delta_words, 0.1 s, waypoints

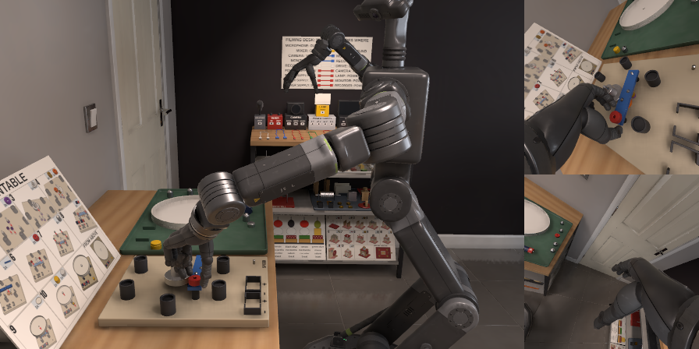R 150 170 1711, 0 100 0, -97 0 24, 96, tips 15 -12 123, 21 106 124, 4 106 125, -13 107 122, -28 104 102. L -132 451 806, 0 100 0, 72 0 -69, 40, tips 15 -19 124, 23 -74 125, 6 -74 125, -10 -41 66, -21 -39 59. Base. Camera 524, 0 28 96, 100 -1 0

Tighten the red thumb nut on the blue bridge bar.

R right 0 tipaway 0 L up 2 ccw 16 open 1t500500500m500500500r500500500l499500499 B500500500
